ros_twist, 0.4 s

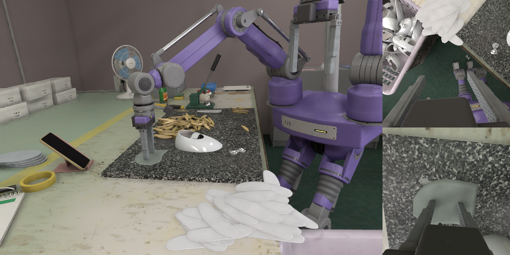R 611 -199 14, 0 0 -100, -71 -70 0, 42. L 359 210 289, 0 0 -100, 0 -100 0, 80. Camera 922 566 357, -51 -80 -31, -83 55 -6

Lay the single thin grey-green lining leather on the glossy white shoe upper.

right_twist: {linear: {x: 0.002, y: -0.001, z: 0.000}, angular: {x: -0.01, y: 0.00, z: 0.00}}
right_gripper: {position: 0.024}
left_twist: {linear: {x: 0.000, y: 0.000, z: 0.000}, angular: {x: 0.00, y: 0.00, z: 0.00}}
left_gripper: {position: 0.080}
